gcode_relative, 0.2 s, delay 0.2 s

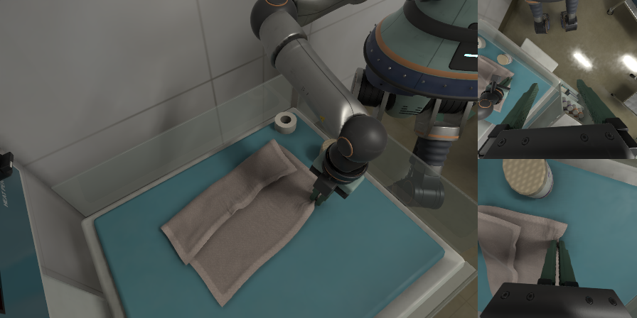R 482 -295 15, -8 -13 -99, 54 83 -15, 4. L 411 -8 304, 0 0 -100, 0 100 0, 80. Camera 791 -361 573, -55 -18 -81, -21 97 -7

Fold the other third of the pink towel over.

T1 G91 G1 X-2.0 Y-2.8 Z11.9 A0.0 B0.0 C0.0 S6.6
